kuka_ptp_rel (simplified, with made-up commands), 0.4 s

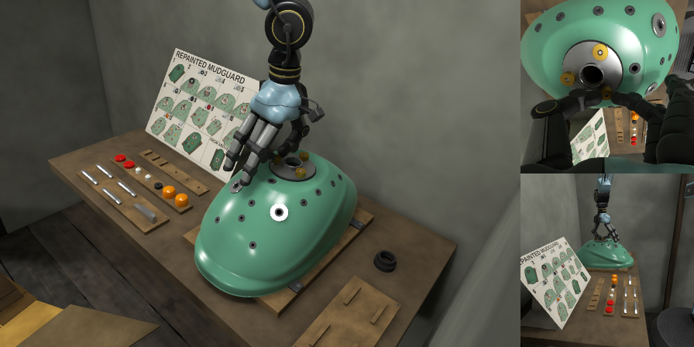R joints -19 61 -36 105 62 35 133, 687 -94 212, 1 0 -100, -99 17 -1, 13, tips 0 -20 158, 30 103 172, 0 16 160, -30 102 173. Torso joints 762. Base. Camera 148 -490 626, 64 52 -57, 66 -74 7

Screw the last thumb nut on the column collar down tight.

PTP_REL {A1 2.70, A2 -1.58, A3 3.63, A4 -0.30, A5 -5.46, A6 -2.07, A7 -17.48}
GRIP(18.9)
SET_thumb({thumb_x 0.0, thumb_y -2.7, thumb_z -0.2})
SET_middle({middle_x 0.0, middle_y 2.8, middle_z -0.2})
